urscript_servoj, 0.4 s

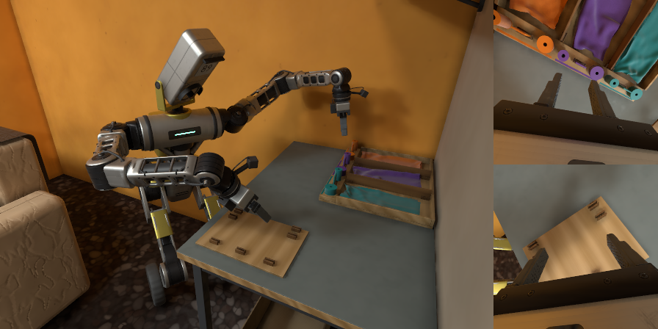R joints 93 13 -82 64 119 -75 -53, 509 64 850, -14 60 -79, 97 22 0, 100. L joints 41 118 -32 93 107 -91 38, 280 592 916, 15 11 -98, 77 -63 4, 46. Torso joints 200. Base. Camera 1123 -258 1321, -81 40 -44, 45 89 -1
servoj([1.6227, 0.2277, -1.4392, 1.1193, 2.0799, -1.3096, -0.9315]) # right
rq_move(24) # right
servoj([0.7191, 2.0516, -0.5639, 1.6157, 1.8622, -1.5866, 0.6688]) # left
rq_move(149) # left
set_torso([0.200])
set_base([0.000, 0.000, 0.0000])

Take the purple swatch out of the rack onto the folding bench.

servoj([0.6048, 1.9861, -0.4934, 1.5437, 1.8385, -1.5685, 0.9625]) # left
set_base([0.000, 0.000, 0.0005])
